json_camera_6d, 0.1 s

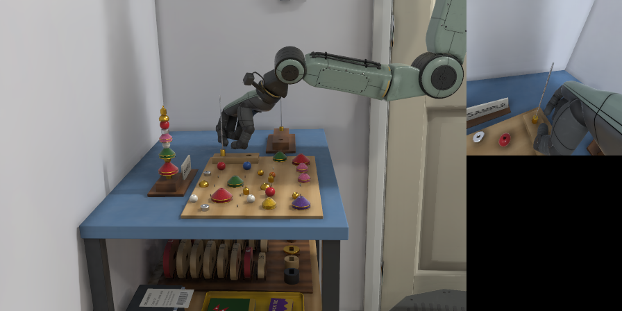R -9 -17 1302, -25 97 9, -56 -21 80, 10, tips 22 36 128, 23 77 130, 8 52 90, -13 49 79. Base. Camera 1155, -4 -96 -29
{"arm": {"position": [-0.009, -0.017, 1.302], "rotation": [-0.795, -0.150, -0.588, -0.555, -0.213, 0.804], "gripper": 0.010, "thumb": [0.022, 0.036, 0.128], "index": [0.023, 0.077, 0.130], "middle": [0.008, 0.052, 0.090], "ring": [-0.013, 0.049, 0.079]}, "base": [0.000, 0.000, 0.000]}

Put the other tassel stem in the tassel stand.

{"arm": {"position": [-0.012, -0.014, 1.300], "rotation": [-0.795, -0.150, -0.588, -0.555, -0.213, 0.804], "gripper": 0.009, "thumb": [0.022, 0.036, 0.128], "index": [0.023, 0.076, 0.130], "middle": [0.007, 0.052, 0.090], "ring": [-0.013, 0.048, 0.079]}, "base": [0.000, 0.000, 0.000]}
